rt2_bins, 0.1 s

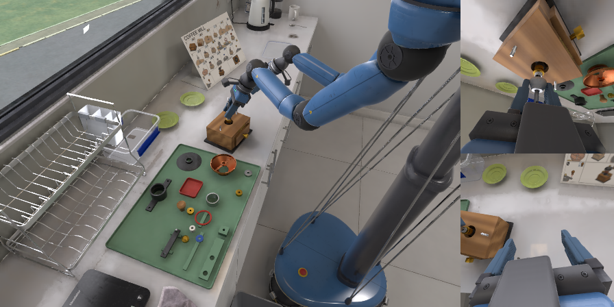R 621 -206 1002, 61 24 -75, 36 -93 0, 94. L 621 24 989, 37 31 -88, -64 77 0, 33. Base. Camera 91 845 1737, 37 -59 -71, -84 -54 1

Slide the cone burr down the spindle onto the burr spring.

0 128 128 128 128 128 128 0 127 128 126 128 128 130 255 128 128 128
